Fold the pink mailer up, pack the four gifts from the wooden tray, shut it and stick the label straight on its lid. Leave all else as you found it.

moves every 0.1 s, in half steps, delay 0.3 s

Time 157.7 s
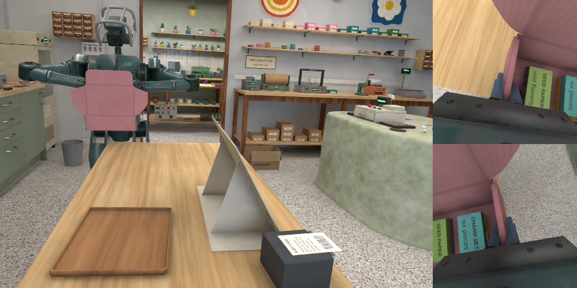C514 R344586648511584447402500480009e264526667 L401586660511584446402500480009e467534709

B500524500
B500526500
B500527500
B500528500
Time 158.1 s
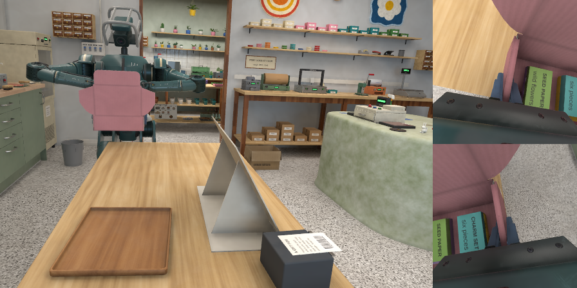C514 R353586650511584447402500480009e273526668 L410586662511584446402500480009e476534711

B500530500
B500532500
B500533501
B500534501
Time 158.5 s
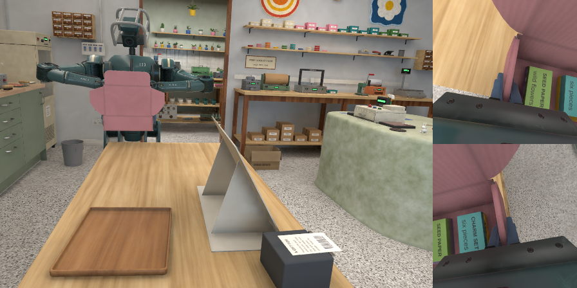C514 R364586653511584447402500480009e284526671 L422586664511584446402500480009e487534713

B500536500
B500537500
B500537500
B500538500
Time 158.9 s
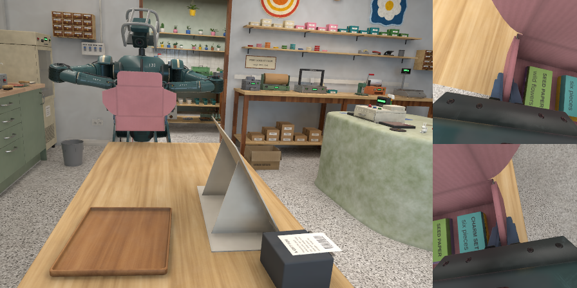C514 R379586656511584447402500480009e298526673 L436586668511584446402500480009e501534716

B500539500
B500540500
B500540500
B500540500
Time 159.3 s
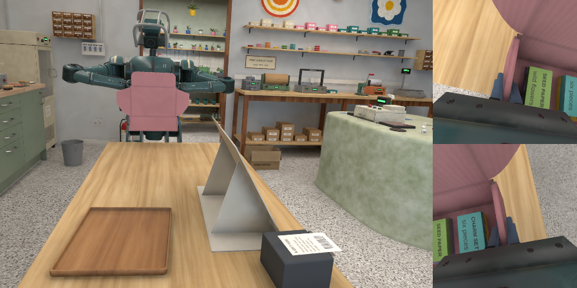C514 R395586659511584447402500480009e314526677 L452586671511584446402500480009e517534720

B500540501
B500541501
B500541500
B500541500
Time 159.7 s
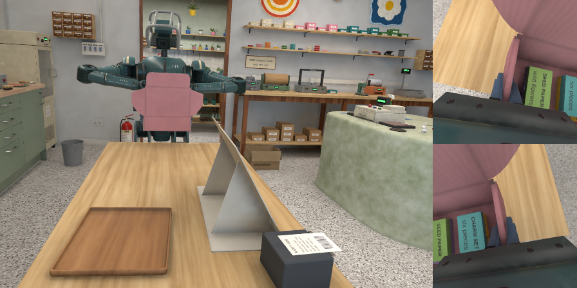C514 R412586663511584447402500480009e331526680 L469586674511584446402500480009e534534723

B500541500
B500540500
B500540500
B500539501
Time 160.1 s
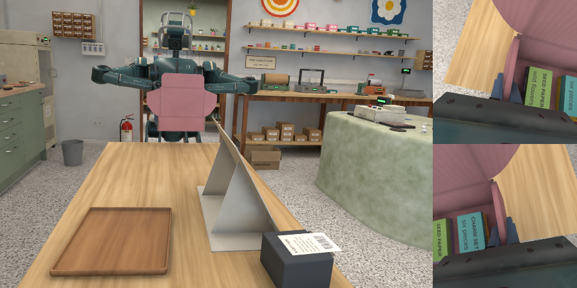C514 R430586666511584447402500479009e349526684 L487586678511584446402500480009e552534727

B500539501
B500538500
B500537500
B500536500
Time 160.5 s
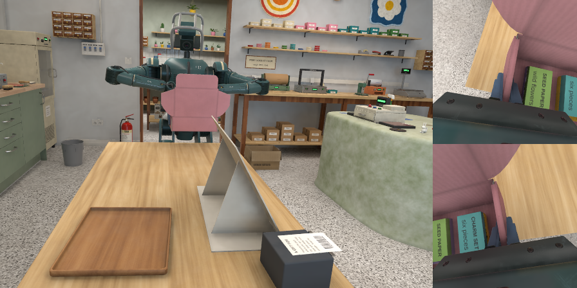C514 R447586670511584447402500479009e366526687 L504586682511584446402500480009e569534731

B500535500
B500534500
B500533500
B500532500
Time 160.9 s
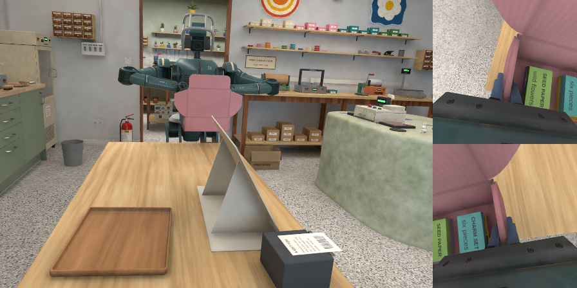C514 R462586673511584447402500479009e382526690 L520586685511584446402500480009e585534734

B500530500
B500528501
B500527501
B500526500
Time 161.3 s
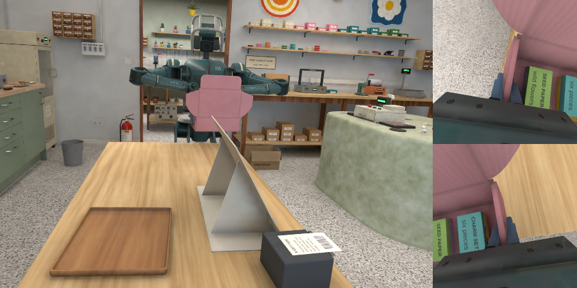C514 R476586676511584447402500479009e396526693 L534586688511584446402500480009e599534737

B500524500
B500522500
B500520500
B500518500
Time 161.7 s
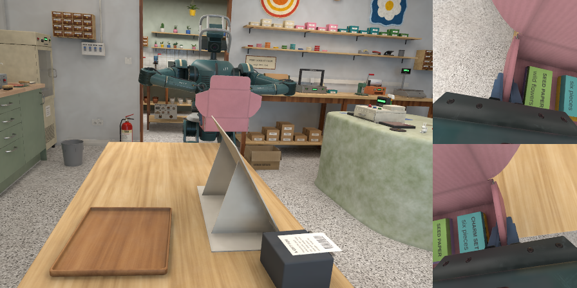C514 R488586678511584447402500479009e408526696 L545586690511584447402500480009e611534740

B500516500
B500514500
B500512500
B500510500
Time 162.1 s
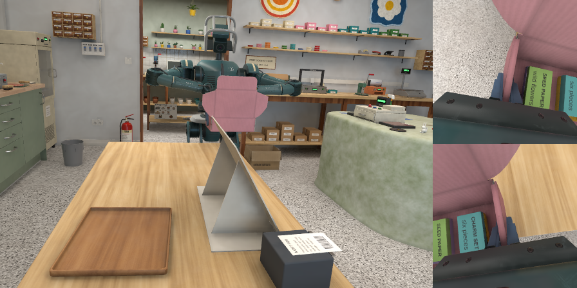C514 R496586680511584447402500479009e416526698 L553586692511584447402500480009e619534741

B500508500
B500506500
hold
B500501500
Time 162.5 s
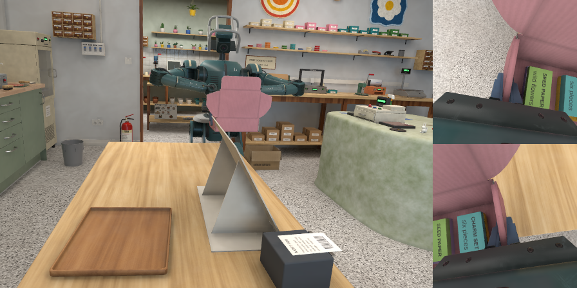C514 R501586681511584447402500479009e421526699 L558586693511584447402500480009e625534743

B500501498
B500504495
B500506491
B500509486
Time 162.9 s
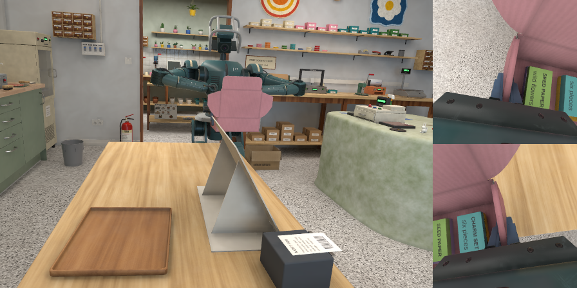C514 R502586681511584447402500479009e423526699 L559586693511584447402500480009e626534743

B500511482
B500514478
B500516474
B501518470
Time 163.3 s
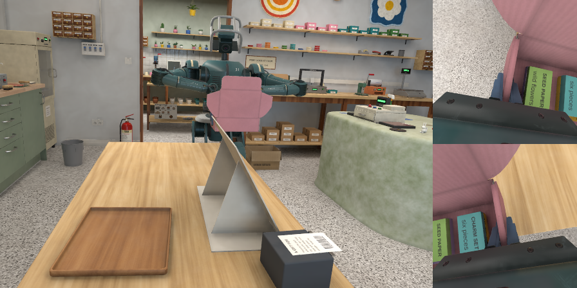C514 R501586682509584446402500482009e423526702 L559586692509584446401500483009e627534740

B501520467
B501523463
B501525460
B501527457
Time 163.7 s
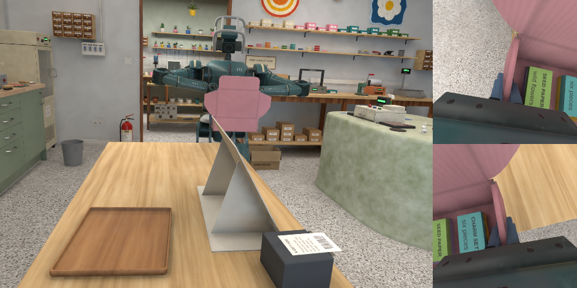C514 R499586684505584446400500491009e423526710 L557586690505584446400500491009e629534733

B501528453
B501530450
B501532448
B502534446
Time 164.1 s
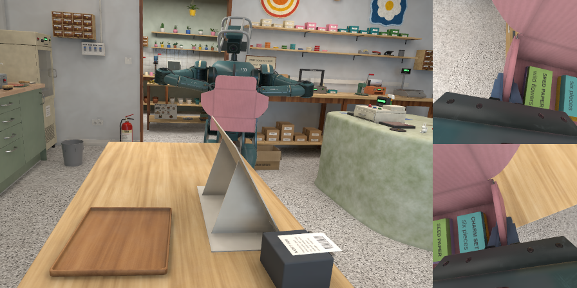C514 R497586688498584446400500503009e424526722 L555586686498584445400500503009e632534720

B502535443
B502536441
B502537439
B502538438
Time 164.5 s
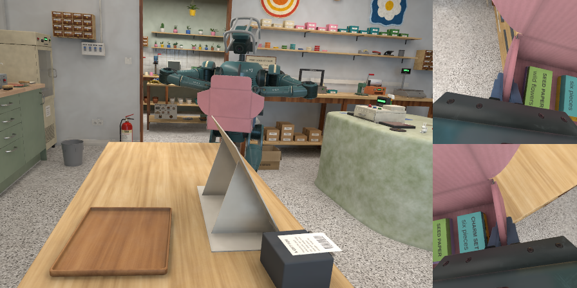C514 R494586693489584447402500519009e427526738 L552586682489584446402500519009e632534704

B502538437
B503539436
B503540435
B502540434
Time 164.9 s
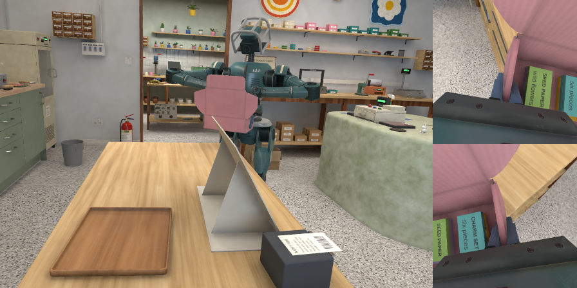C514 R492586700480584450407500537009e435526756 L546586678480584449407500537009e630534685

B502540434
B502540434
B503540435
B503540435
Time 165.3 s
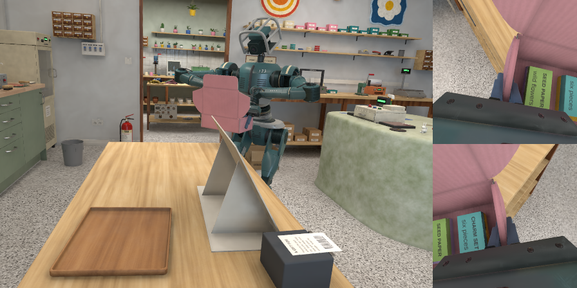C514 R491586707470584455416500554009e446526773 L540586675470584454416500555009e623534665

B502539436
B502538437
B502537439
B502537440
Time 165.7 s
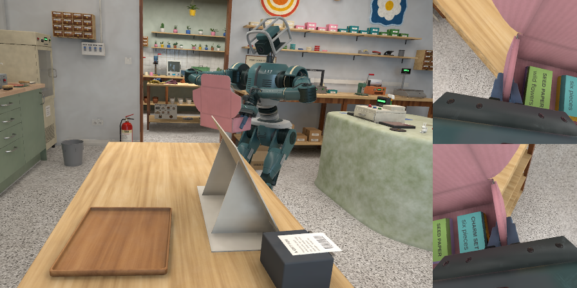C514 R491586714462584461428500570009e460526788 L533586673462584461429500570009e613534647

B502536442
B502534445
B501532447
B501531449
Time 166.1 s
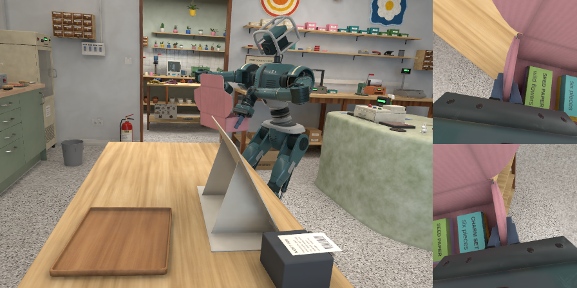C514 R493586721455584469442500582009e477526799 L527586673455584469443500582009e600534632

B501530452
B501528455
B501525458
B501523461
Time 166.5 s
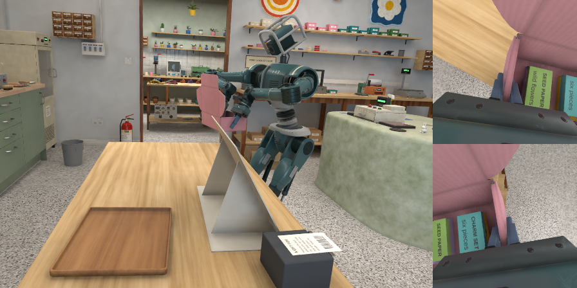C514 R496586726451584476456500590009e492526806 L522586673451584476456500590009e587534622

B501522465
B501520468
B501517472
B500514476
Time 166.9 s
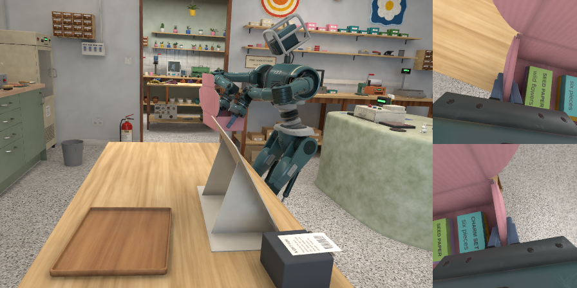C514 R498586730449584483468500595009e505526810 L517586675448584482468500595009e576534615

B500512480
B500510484
B500507489
B500504493
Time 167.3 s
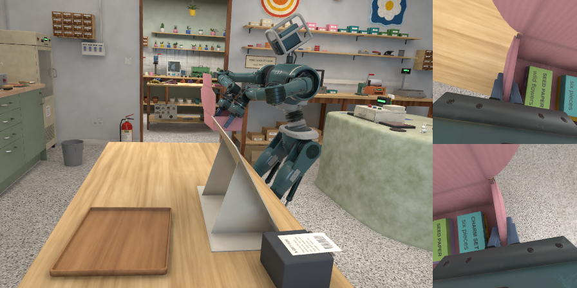C514 R500586732447584487475500597009e514526812 L515586675447584487476500597009e567534611

B500502496
B500502498
B499504499
B498507498
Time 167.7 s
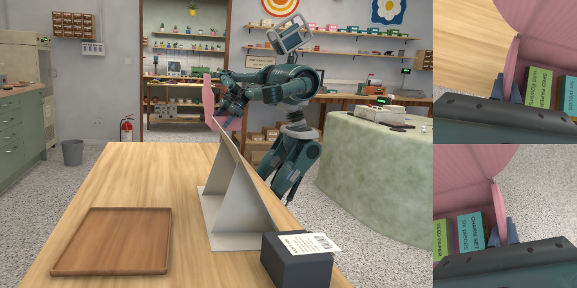C514 R501586733447584489478500598009e518526812 L514586676447584488479500598009e564534609

B497511496
B497515495
B497518493
B496520492
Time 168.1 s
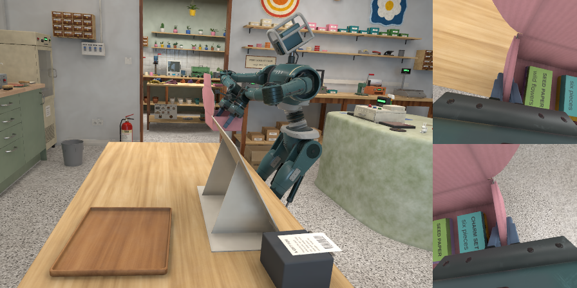C514 R502586732447584489479500598009e519526811 L514586674447584489479500598009e564534608

B495523491
B494526491
B494528490
B494530489
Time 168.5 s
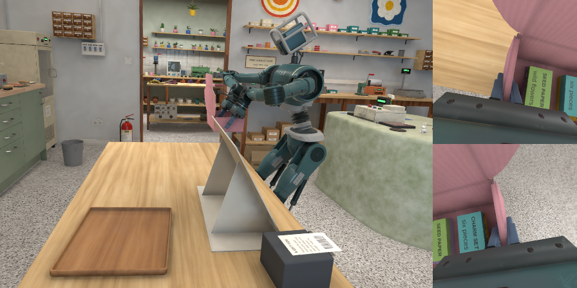C514 R505586727447584490481500598009e524526806 L516586669446584490481500598009e564534602

B494533488
B493535487
B493536486
B492537486
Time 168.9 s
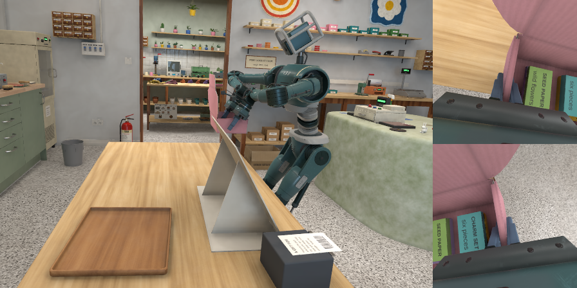C514 R511586718446584492484500599009e531526798 L520586661446584491485500599009e566534593

B492538486
B492539486
B492539485
B492539485
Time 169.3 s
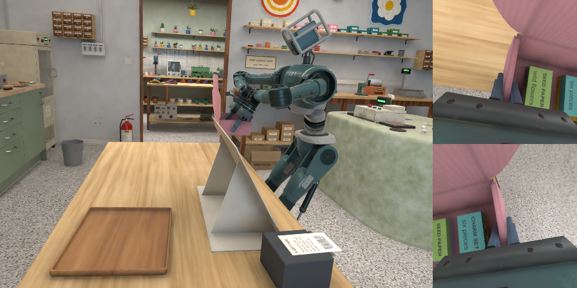C514 R517586708446584494488500599009e541526786 L524586650446584494489500599009e567534580

B492539485
B492539486
B492539486
B493537486
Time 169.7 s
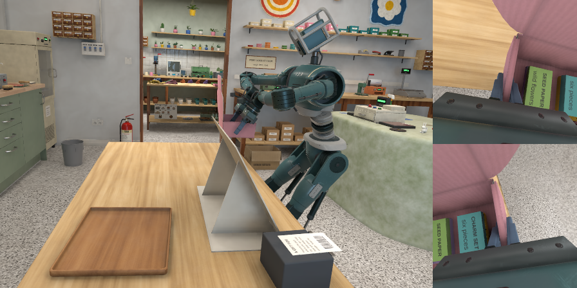C514 R523586696446584496493500600009e550526774 L527586638445584496493500600009e567534567

B493536487
B493534488
B493532488
B494530488
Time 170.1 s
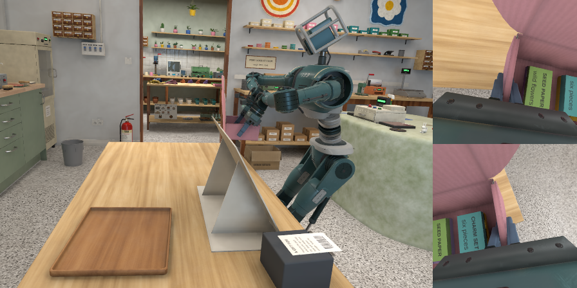C514 R528586685446584499497500600009e559526761 L530586626445584499497500600009e567534553

B494528489
B495526491
B495523492
B496520493
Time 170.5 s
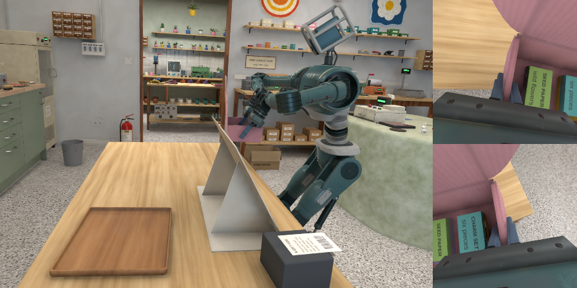C514 R533586675446584501501500600009e566526749 L532586616445584501501500600009e566534542

B496517493
B497513495
B498510496
B499507497
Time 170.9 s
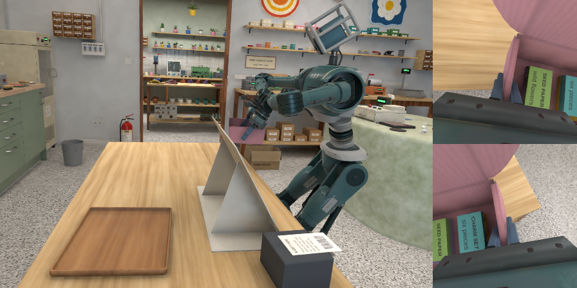C514 R535586668446584502503500600009e571526741 L534586609445584502503500600009e566534533

B499504498
hold
hold
hold
